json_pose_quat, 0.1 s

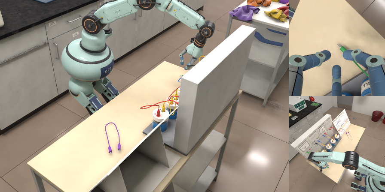R 524 79 82, -34 -6 -94, 94 4 -34, 27, tips 0 -21 146, 19 11 146, -19 10 147. Base. Camera 994 -1332 984, -36 70 -61, 88 48 2
{"arm": {"position": [0.524, 0.079, 0.082], "rotation": [0.104, -0.677, -0.714, 0.143], "gripper": 0.027, "thumb": [0.000, -0.021, 0.146], "index": [0.019, 0.011, 0.146], "middle": [-0.019, 0.010, 0.147]}, "base": [0.000, 0.000, 0.000]}

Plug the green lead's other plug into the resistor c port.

{"arm": {"position": [0.523, 0.078, 0.054], "rotation": [0.112, -0.672, -0.715, 0.156], "index": [0.018, 0.011, 0.147]}}
